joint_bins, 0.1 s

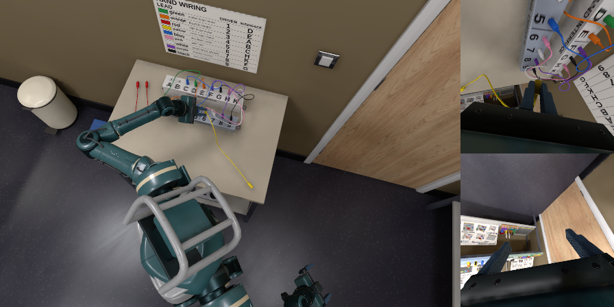R joints 81 88 -111 136 -160 49 -103, 410 -329 98, 71 0 -71, 0 100 0, 110. L joints 105 130 -107 128 84 -47 -47, 319 489 173, 71 -6 -70, 51 73 46, 12. Torso joints 392. Base. Camera 95 -113 1344, 19 30 -93, 89 -46 3

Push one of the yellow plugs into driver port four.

128 128 128 128 128 128 128 255 128 130 129 126 129 128 139 0 128 128 128 128
